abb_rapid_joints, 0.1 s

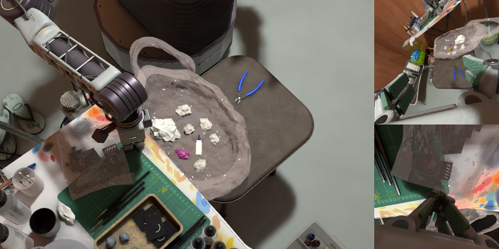R joints 63 65 -47 79 74 -105 -60, 592 -556 700, 0 -2 -100, -92 40 -1, 0. L joints 19 14 -18 136 46 -87 144, 488 16 775, 48 -71 -51, -86 -29 -41, 112. Torso joints 21. Camera 980 -718 1698, -31 27 -91, 64 77 1
T_ROB_R: MoveAbsJ [62.9,65.4,-47.1,78.5,73.8,-104.9,-59.8], vmax, fine, tool0;
T_ROB_R: g_MoveTo 0.0;
T_ROB_L: MoveAbsJ [18.6,14.2,-17.5,136.4,45.8,-87.3,143.6], vmax, fine, tool0;
T_ROB_L: g_MoveTo 112.0;
Set_torso [21.4];

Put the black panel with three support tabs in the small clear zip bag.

T_ROB_R: MoveAbsJ [64.3,63.2,-47.2,78.7,73.1,-106.4,-58.0], vmax, fine, tool0;
